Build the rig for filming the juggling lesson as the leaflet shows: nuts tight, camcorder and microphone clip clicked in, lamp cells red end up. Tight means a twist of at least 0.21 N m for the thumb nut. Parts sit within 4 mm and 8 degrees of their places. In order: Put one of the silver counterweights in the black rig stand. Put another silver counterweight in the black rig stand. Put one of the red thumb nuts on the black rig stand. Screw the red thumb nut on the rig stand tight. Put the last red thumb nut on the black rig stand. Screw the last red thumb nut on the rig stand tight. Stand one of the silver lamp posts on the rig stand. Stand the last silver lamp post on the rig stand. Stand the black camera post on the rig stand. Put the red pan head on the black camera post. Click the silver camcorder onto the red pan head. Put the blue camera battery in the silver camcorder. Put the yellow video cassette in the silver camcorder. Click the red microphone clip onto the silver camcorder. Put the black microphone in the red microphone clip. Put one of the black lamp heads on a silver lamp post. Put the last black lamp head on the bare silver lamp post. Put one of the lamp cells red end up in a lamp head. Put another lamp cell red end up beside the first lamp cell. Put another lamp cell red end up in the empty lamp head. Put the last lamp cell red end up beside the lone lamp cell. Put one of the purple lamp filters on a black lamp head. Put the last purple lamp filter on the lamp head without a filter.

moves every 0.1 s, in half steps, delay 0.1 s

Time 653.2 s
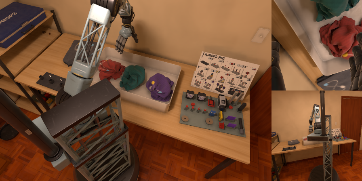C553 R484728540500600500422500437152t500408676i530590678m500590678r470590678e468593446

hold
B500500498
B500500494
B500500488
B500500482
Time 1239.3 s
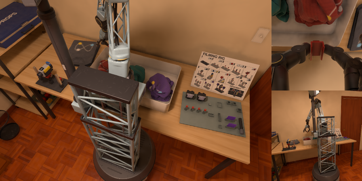C553 R447722533502596527406492534020t500477675i530595676m500521677r470599675e479567449

R374502475499502502500e460510523
R369500468
R367500463
R361500456501500503500
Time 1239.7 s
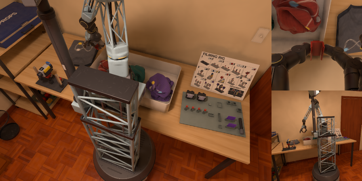C553 R421723529502596526407492535020t500477675i530595676m500521677r470599675e470569454

R359500448501502503500
R353498445
R348498443499502502500
R341498437
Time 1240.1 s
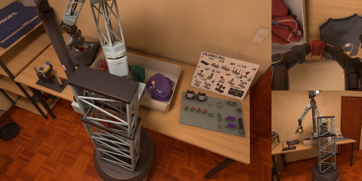C553 R392722520502596527407491536020t500477675i530595676m500521677r470599675e457572457

R334498434
R327498435501500503500
R329500440
R342500445
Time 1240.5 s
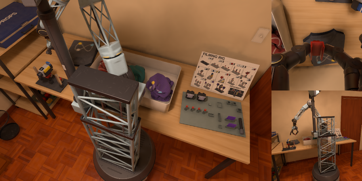C553 R358722507502596527408491537020t500477675i530595676m500521677r470599675e439579462

R361500447e415550515
R377502450
R398512458
R424530468
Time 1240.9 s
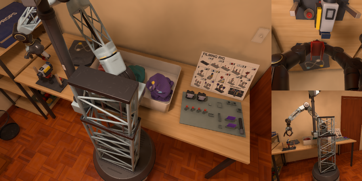C553 R328722496502596527408491537020t500477675i530595676m500521677r470599675e421589465

R458540482
R482540496
R497528501
hold
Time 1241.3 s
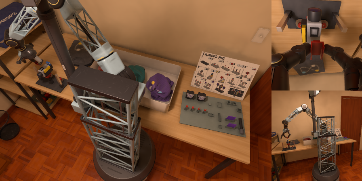C553 R317730492501596527408491537020t500478675i530595676m500521677r470599675e410596465

hold
hold
hold
hold
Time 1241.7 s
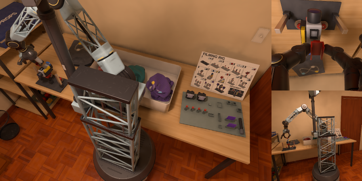C553 R317731492501596527408490537020t500478675i530595676m500521677r470599675e410597466

R503500499
hold
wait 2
R501502498501502498500t500526489m500461480r500499500
R501506498t500527488i500499500m500459478
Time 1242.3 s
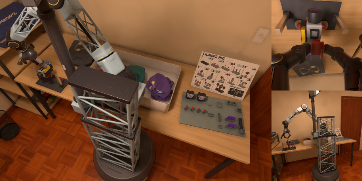C553 R317731492501596527408490537020t500478675i530595676m500521677r470599675e410597465

R499510493502502496500r500498500
R500512491502500496500r500497501
R500514491503500495500
R501516494503502495500
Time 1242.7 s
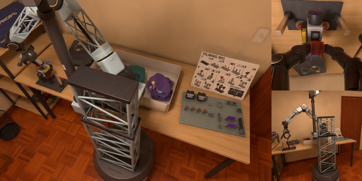C553 R317733491503596528408492538020t500478675i530594676m500521677r470596675e408598465

R499514497502502496500
R500510500
R502506501501500498500
R502502501
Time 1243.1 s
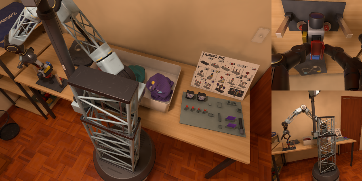C553 R317736490506596529408494539020t500478675i530594676m500521677r470595676e405600464

hold
hold
hold
R500500496
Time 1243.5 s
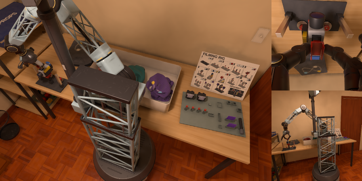C553 R317736490507595529408495539020t500478675i530594676m500521677r470595676e405600464

R499500493
hold
R501502498
hold
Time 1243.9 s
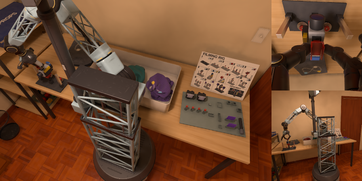C553 R317736489507595529408495538020t500478675i530594676m500521677r470595676e405600464

R500504500
R499506497
R501508498
R501508498
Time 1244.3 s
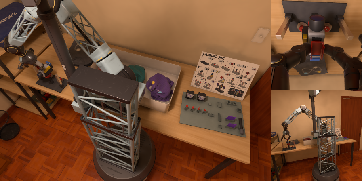C553 R317738489507595529408495538020t500478675i530594676m500521677r470595676e404601464

R503506499
R501504498
R501504498
hold
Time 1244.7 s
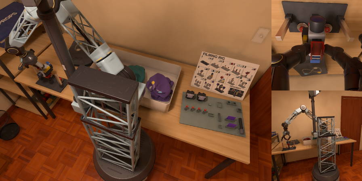C553 R317739489506595529408495538020t500478675i530594676m500521677r470595676e404601464

R500500500
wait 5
R502496501
R502492501
hold
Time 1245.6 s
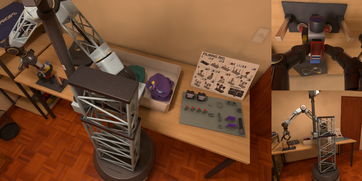C553 R317739489506595529408495538020t500478675i530594676m500521677r470595676e404601464

R501494498
hold
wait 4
R501498498
R499500497
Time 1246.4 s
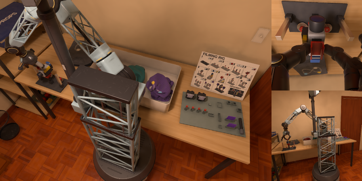C553 R317738489506595529408495538020t500478675i530594676m500521677r470595676e404601464

R501502498
R500502500
hold
hold
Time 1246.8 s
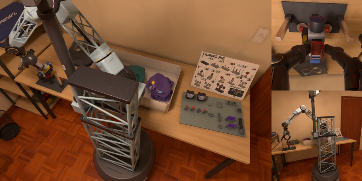C553 R317739489506595529408494538020t500478675i530594676m500521677r470595676e403601464

hold
R503500499t500514495m500478491
Rt500501500m500499500
Rt500499500m500500501
Rm500500499
Rt500499499m500499499
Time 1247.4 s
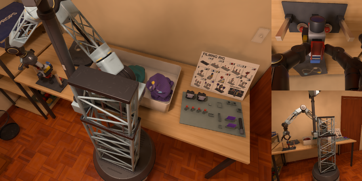C553 R317739489506595529408494538024t500476675i530594676m500524678r470595676e404601464

Rm500500499
Rt500495500i500502499m500503500r500502499
R500500500t500494500i500515492m500505500r500515492
Rt500494501i500517491m500505501r500520489
Rt500497501i500516490m500502501r500519488
